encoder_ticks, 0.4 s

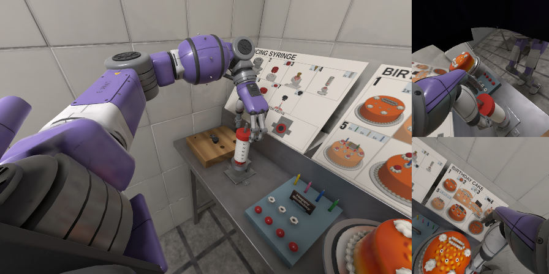R joints 140 33 -62 108 -100 111 -111, 477 -85 386, 0 0 -100, 100 0 0, 96, tips 15 -12 123, 21 106 124, 4 106 125, -13 107 122. L joints 139 69 -103 80 133 -93 -85, 466 349 197, 0 0 -100, 16 99 0, 65, tips 15 -7 124, 24 -87 126, 6 -87 125, -10 -40 66. Torso joints 363. Base. Head 58 35. Camera 152 75 459, 43 69 -58, 85 -53 0
3640,2427,1344,3275,912,3313,785,96,15,-12,123,21,106,124,4,106,125,-13,107,122,3631,2835,882,2959,3557,985,1076,65,15,-7,124,24,-87,126,6,-87,125,-10,-40,66,363,0,0,2048,2708,2451

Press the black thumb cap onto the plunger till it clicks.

3641,2426,1344,3274,913,3314,785,96,15,-12,123,21,106,124,4,106,125,-13,107,122,3706,2816,879,2921,3577,920,1111,65,15,-6,124,24,-87,126,6,-87,125,-10,-41,65,362,0,0,2048,2708,2451
